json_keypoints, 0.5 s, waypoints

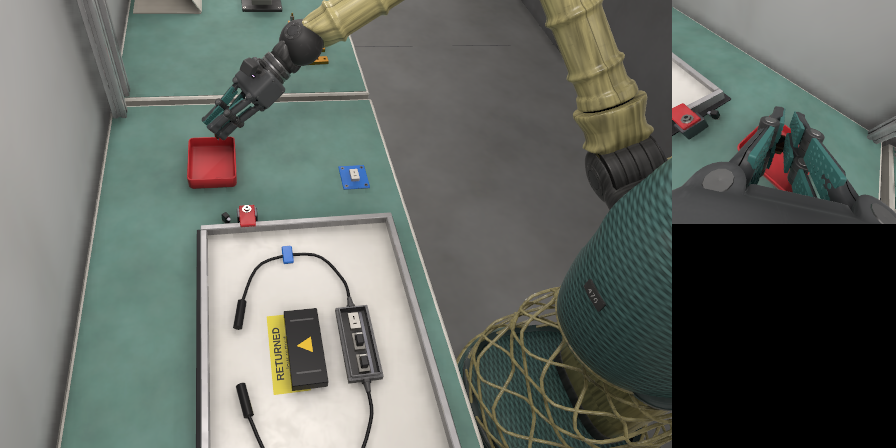R 892 -415 112, 75 34 -56, 40 -91 -1, 11. Camera 868 400 804, -18 -60 -78, -98 18 9
{"arm": {"points": [802.1, -455.3, 179.2, 886.2, -400.5, 111.8, 898.7, -428.8, 111.4]}}

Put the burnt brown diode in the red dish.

{"arm": {"points": [804.6, -459.9, 178.8, 893.0, -413.4, 111.4, 900.5, -432.1, 111.3]}}
